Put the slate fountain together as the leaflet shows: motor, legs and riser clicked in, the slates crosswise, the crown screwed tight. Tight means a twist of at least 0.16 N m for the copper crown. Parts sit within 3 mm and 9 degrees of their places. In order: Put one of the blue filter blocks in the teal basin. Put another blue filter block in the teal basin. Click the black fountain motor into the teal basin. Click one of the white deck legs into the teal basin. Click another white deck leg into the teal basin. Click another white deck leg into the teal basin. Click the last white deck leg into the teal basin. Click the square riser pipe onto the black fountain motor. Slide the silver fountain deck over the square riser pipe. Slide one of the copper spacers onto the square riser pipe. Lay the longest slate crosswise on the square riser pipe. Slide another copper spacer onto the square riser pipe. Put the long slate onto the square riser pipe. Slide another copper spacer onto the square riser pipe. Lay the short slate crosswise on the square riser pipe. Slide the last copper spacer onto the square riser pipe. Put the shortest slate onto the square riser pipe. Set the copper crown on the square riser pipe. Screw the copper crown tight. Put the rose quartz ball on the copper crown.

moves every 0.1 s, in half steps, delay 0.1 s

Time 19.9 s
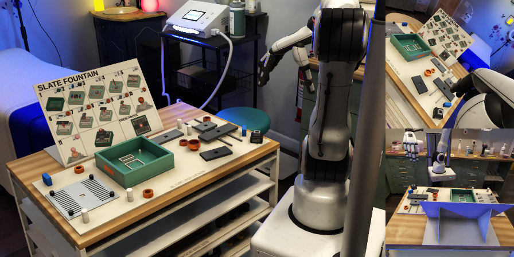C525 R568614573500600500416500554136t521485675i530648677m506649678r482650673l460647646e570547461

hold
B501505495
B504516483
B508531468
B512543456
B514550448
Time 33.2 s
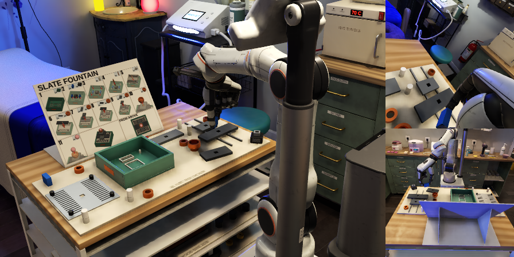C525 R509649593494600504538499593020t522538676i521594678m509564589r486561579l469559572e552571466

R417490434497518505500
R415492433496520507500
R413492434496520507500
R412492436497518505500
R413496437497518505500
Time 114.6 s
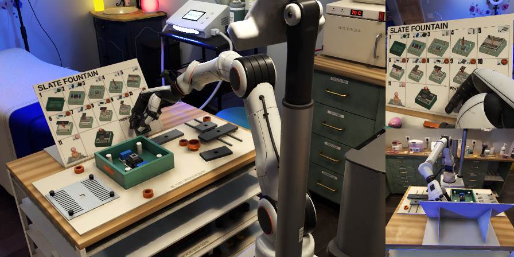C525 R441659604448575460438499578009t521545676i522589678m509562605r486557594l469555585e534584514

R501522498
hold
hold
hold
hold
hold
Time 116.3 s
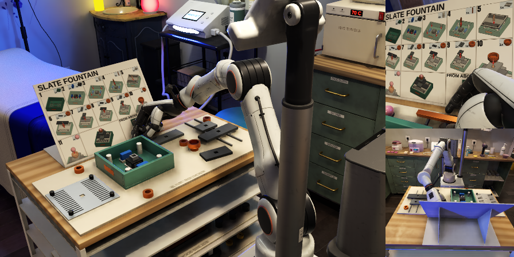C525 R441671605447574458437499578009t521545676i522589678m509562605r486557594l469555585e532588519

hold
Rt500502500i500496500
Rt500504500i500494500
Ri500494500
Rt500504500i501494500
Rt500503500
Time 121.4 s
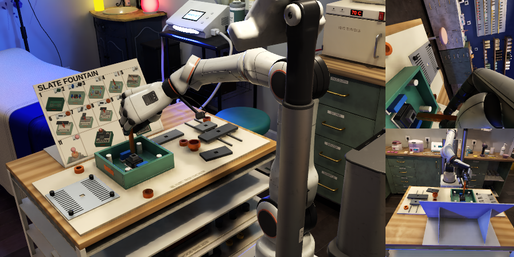C525 R444642560454573551421493439000t522550676i523579678m509564589r486561579l469559572e552571467

hold
R500498500498500499500
Rt501509497
Rt501510497i501491497
R502504501501496498500i502490497
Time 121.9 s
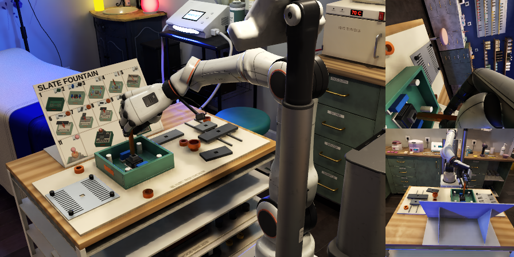C525 R444642560454573550422493438000t522551676i523579678m509564589r486561579l469559572e552570467

R504510502503492499500t501510497
R502514501503494499500i502489496
R502512501
R502506501i501490497
hold
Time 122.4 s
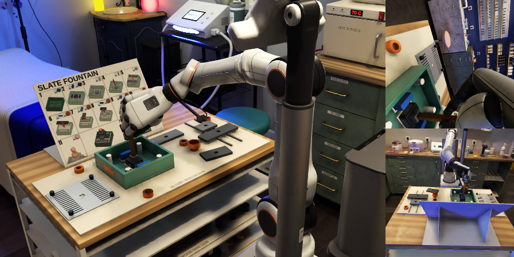C525 R444645560453573550424495435000t522550676i523578678m509564589r486561579l469559572e551570469

R501498498t501511496i501489496
hold
R503500499t501509498i502490497
R503506499499500502500t501512497i502489496
R503510499499502502500t501514496i502487495
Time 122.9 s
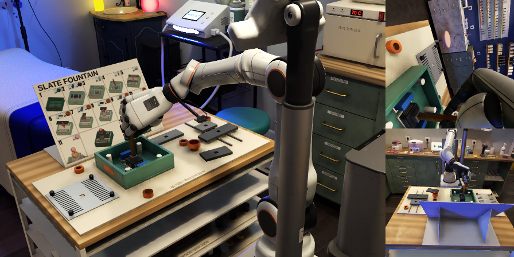C525 R444646560453573550424495435000t522550676i523578678m509564589r486561579l469559572e551570469

R503514499499502502500t501512496i502488495
R503514499i502489496
R503512499
Rt503513496i502486495
R503500499t504514496i502485495
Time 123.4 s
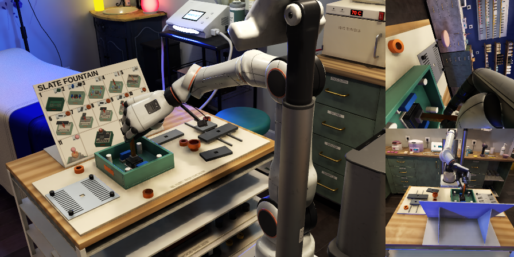C525 R444648560452572550424493436000t520551676i523579678m509564589r486561579l469559572e551570469

R503492499t505515496
R503492499500500500500
Rt503514496
Rt503513496i502486495
Rt503511497i502488496
Rt502508498i501491497
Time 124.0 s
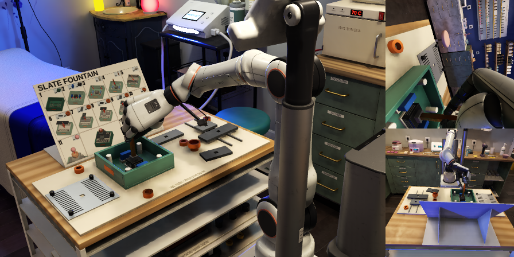C525 R444647560452572550424494436000t521551676i523579678m509564589r486561579l469559572e551570469

Rt501503499i501497499
Rt500500499i500501500
Rt500499500i500501500
Rt500499500i500502500
Rt500498500i499502500
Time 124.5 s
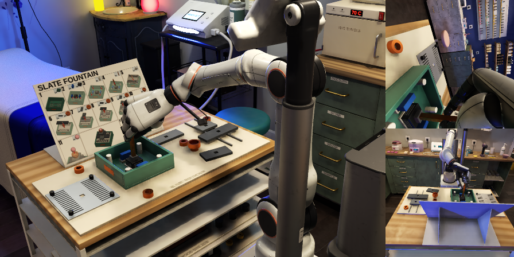C525 R444647560452572550424494436002t521549676i523581678m509564589r486561579l469559572e551570469

Rt500495500i499508500m500499502r500499502l500499502
Rt500494500i498508500m500500503
Rt500496501i499506500m500498510r500497508l501497507
Rm500499506r500498506l501499504
R500496500m500499510l501498507
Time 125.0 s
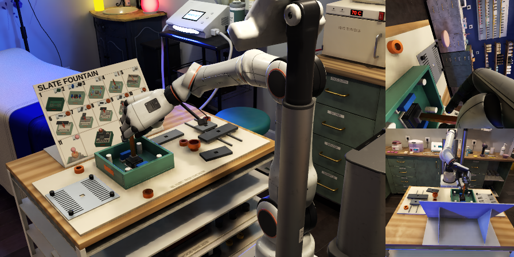C525 R444647560452572550424494436011t521543677i522589678m509562596r486558585l469557577e551570469

R500484500t501501500m500500507r500500503l501499506
R501476498m500500507
R501482498r500500503
Rr500500503l501500501
R502498501r500500503
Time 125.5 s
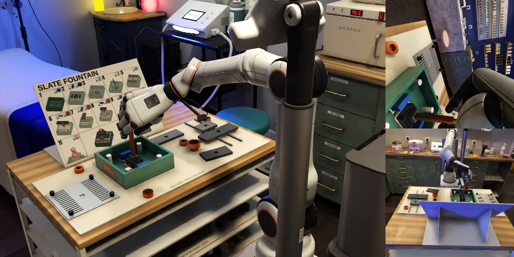C525 R444643560452572550424494436011t521543677i522590678m509561605r486558590l470555584e552570468

Rr500500503
Rr500499502
hold
hold
R502500501
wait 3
Rt500498500i500503500
Rt500486503i499517503
Rt500467503i499533503
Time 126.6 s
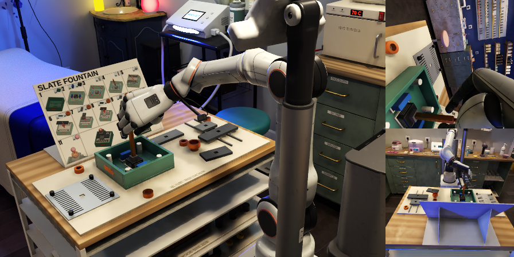C525 R444643560452572550424494436011t521543677i522590678m509561605r486557594l470555584e552570468

Rt500452499i499547498
Rt501461497i501535496
Rt500474495i501523495
hold
hold
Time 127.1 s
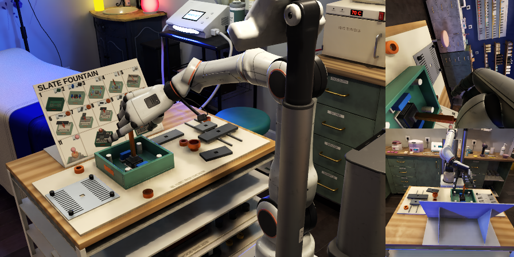C525 R444643560452572550424494436095t522487676i521646677m509562606r486557594l470555584e552570468

hold
hold
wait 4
R491490486497514496500t500510502i500489502
R483482473492528494500t500515502i500483502
R477482461492534494500t500515501i500484501
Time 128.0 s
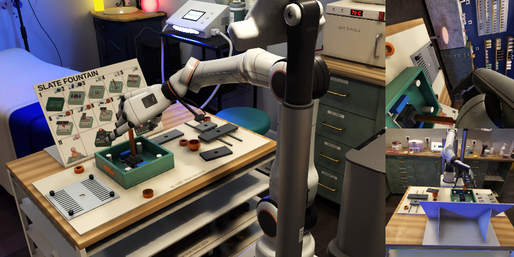C525 R443642559457574552419494442089t521490677i521641678m509562606r486557594l470555584e553571466

R477490461491534495500t500510500i500488500
R478494464491532495500t500510500i500488500
R479496467492530498500t500511500i500488500
R478498468492528498500t500510499i500488498
R480500469492526498500t500509499i500488490
